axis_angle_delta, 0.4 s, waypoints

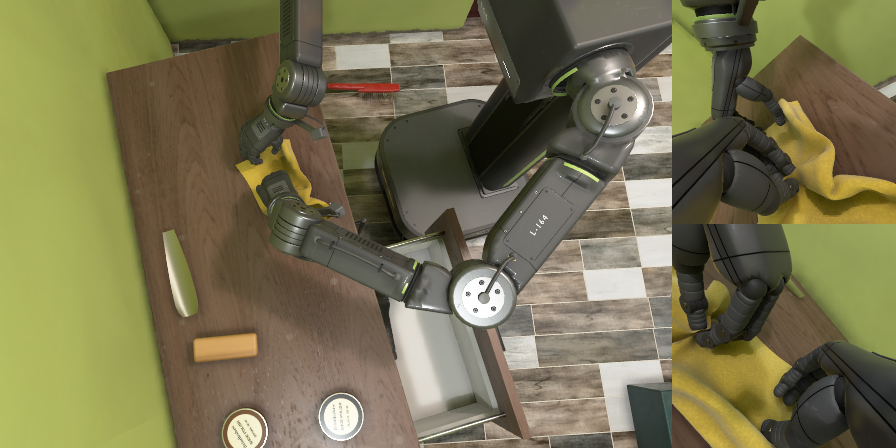R 562 25 813, 0 0 -100, 97 25 0, 22, tips 12 22 104, 17 57 105, 3 57 105, -10 57 102, -23 59 91. L 544 120 822, 1 -5 -100, -16 99 -5, 0, tips 13 -38 102, 18 -50 105, 4 -47 105, -10 -44 102, -23 -45 92. Camera 528 391 1719, -7 -21 -98, -96 27 1

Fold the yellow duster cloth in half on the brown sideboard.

right position: 0.0 -0.1 -0.3; rotation: -0.86 0.39 -0.32 0.1; gripper: 2.5; thumb: -0.2 -0.2 0.0; index: 0.1 0.0 0.0; middle: 0.0 0.2 0.1; ring: 0.0 0.0 0.0; little: 0.0 0.0 0.0
left position: 0.0 0.0 0.0; rotation: 0.59 0.78 -0.21 0.1; gripper: 2.7; thumb: -0.1 1.9 0.2; index: 0.0 -1.0 0.0; middle: 0.0 -1.3 0.0; ring: 0.0 -1.6 0.0; little: -0.1 -1.5 0.0
